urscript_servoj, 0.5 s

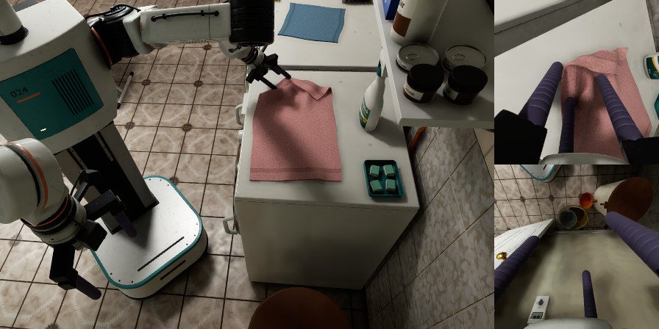R joints 138 26 56 91 101 100 -161, 591 -96 1212, 0 0 -100, 0 100 0, 116. L joints 109 27 -59 132 -54 81 -87, 202 702 886, 36 56 -75, 75 30 58, 63. Torso joints 784. Camera 951 -16 1789, -48 33 -81, 64 77 -5
servoj([2.4012, 0.4516, 0.9774, 1.5939, 1.7652, 1.7375, -2.8093]) # right
rq_move(0) # right
servoj([1.8958, 0.4747, -1.0337, 2.3002, -0.9417, 1.4063, -1.5231]) # left
rq_move(116) # left
set_torso([0.784])

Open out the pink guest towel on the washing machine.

servoj([2.4011, 0.4505, 0.9777, 1.5929, 1.7654, 1.7381, -2.8094]) # right
servoj([1.8962, 0.4728, -1.0373, 2.3005, -0.9452, 1.4039, -1.5198]) # left
rq_move(114) # left
